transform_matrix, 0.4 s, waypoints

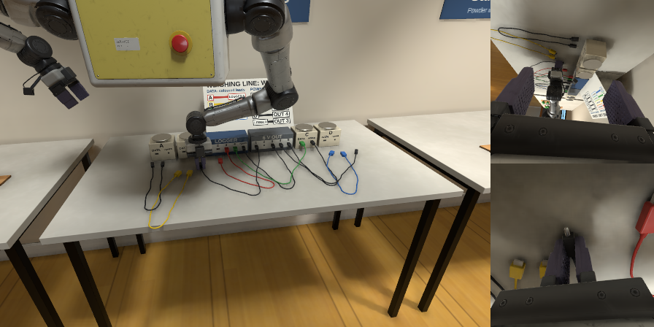R 255 -6 757, 0 0 -100, 31 -95 0, 12. L 223 384 1029, 8 -46 -88, 99 17 0, 94. Base. Camera -706 -210 1270, 88 3 -47, 2 -100 -2
right matrix: 0.951 0.308 -0.002 0.255 0.308 -0.951 -0.003 -0.006 -0.003 0.003 -1.000 0.757; gripper: 0.012
left matrix: -0.149 0.985 0.082 0.223 0.870 0.170 -0.464 0.384 -0.471 0.002 -0.882 1.029; gripper: 0.094
base: 0.000 0.000 0.000

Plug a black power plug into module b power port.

right matrix: 0.967 0.253 -0.001 0.269 0.253 -0.967 -0.003 0.004 -0.002 0.003 -1.000 0.780; gripper: 0.000
